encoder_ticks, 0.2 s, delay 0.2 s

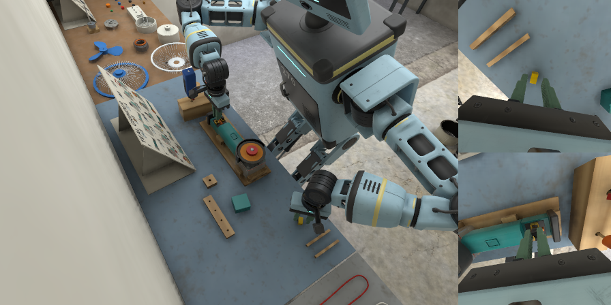R joints 115 33 -101 125 85 -81 84, 368 -105 98, -1 0 -100, 15 -99 0, 11. L joints 85 93 -91 143 -114 71 -74, 258 373 34, 0 0 -100, 80 -61 0, 29. Torso joints 428. Base. Camera 633 588 861, -25 -54 -81, -92 39 3
3352,2422,898,3467,3012,1125,3002,11,3016,3109,1008,3670,747,2855,1209,29,428,0,0,2048

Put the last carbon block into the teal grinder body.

3347,2422,896,3465,3005,1128,3000,9,3015,3109,1008,3671,746,2854,1210,29,428,0,0,2048
